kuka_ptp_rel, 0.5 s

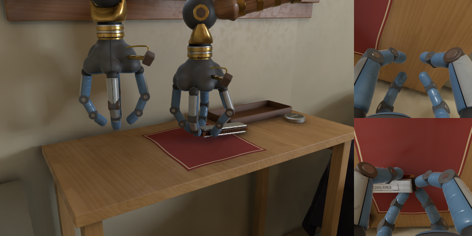R joints -19 39 -75 60 38 -75 16, 443 273 795, 0 0 -100, 45 89 0, 40, tips 0 -39 178, 18 1 173, 0 20 174, -27 1 177. L joints -78 -54 57 105 44 -74 20, 422 478 846, 0 0 -100, -100 3 0, 44, tips 0 32 179, 32 0 179, 0 -31 179, -32 0 179. Torso joints 578. Base. Camera -301 459 1059, 94 -16 -29, -17 -98 -1

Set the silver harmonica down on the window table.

R: PTP_REL {A1 -1.23, A2 -0.03, A3 0.47, A4 -2.29, A5 0.21, A6 1.56, A7 -0.57}
R: GRIP(40.4)
R: SET_thumb({thumb_x 1.0, thumb_y -10.4, thumb_z 3.9})
R: SET_index({index_x 1.5, index_y 0.2, index_z 0.2})
R: SET_middle({middle_x 0.2, middle_y 1.9, middle_z 0.6})
R: SET_ring({ring_x -8.3, ring_y 7.5, ring_z 3.3})
L: GRIP(44.6)
